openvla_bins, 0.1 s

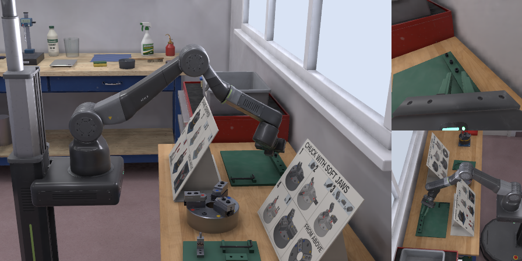R 317 78 1962, 29 27 92, 93 13 -34, 22. Base. Camera 805, 1 -94 -33

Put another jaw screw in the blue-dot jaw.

128 129 131 128 128 128 52 128 128 128
